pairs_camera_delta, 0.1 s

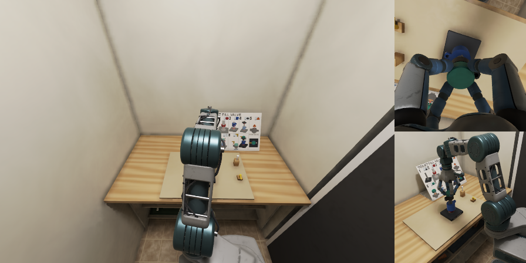R 56 142 752, 0 81 59, -88 -29 39, 42, tips 0 -30 156, 31 0 157, 0 32 157, -31 0 157. Base. Camera 756, 0 -80 -60

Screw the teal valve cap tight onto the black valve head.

position x=+0 y=+1 z=+2 rotation rx=+0.0 ry=+22.0 rz=+15.7 grip=-15 thumb thumb_x=+0 thumb_y=+22 thumb_z=-10 index index_x=-35 index_y=+1 index_z=-19 middle middle_x=+0 middle_y=-37 middle_z=-20 ring ring_x=+34 ring_y=+1 ring_z=-19 | base forward=+0 left=+0 turn_left=+0.0
